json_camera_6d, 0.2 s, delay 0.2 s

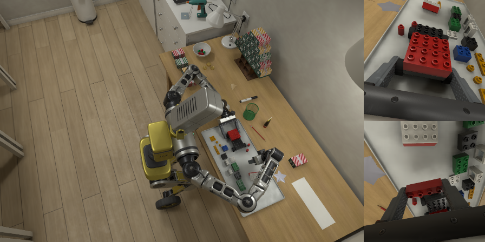R 430 228 1439, -21 27 94, -92 28 -29, 63. L 325 87 1596, 33 94 1, -93 32 -19, 89. Base. Camera 1454, 2 -48 -88
{"right": {"position": [0.430, 0.228, 1.439], "rotation": [0.336, 0.923, -0.186, -0.918, 0.276, -0.286], "gripper": 0.063}, "left": {"position": [0.325, 0.087, 1.596], "rotation": [0.186, -0.055, -0.981, -0.926, 0.324, -0.194], "gripper": 0.089}, "base": [0.000, 0.000, 0.000]}

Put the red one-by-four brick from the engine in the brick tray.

{"right": {"position": [0.471, 0.317, 1.421], "rotation": [0.356, 0.916, -0.186, -0.923, 0.314, -0.221], "gripper": 0.053}, "left": {"position": [0.325, 0.086, 1.597], "rotation": [0.188, -0.057, -0.981, -0.926, 0.324, -0.196], "gripper": 0.079}, "base": [0.000, 0.000, 0.000]}
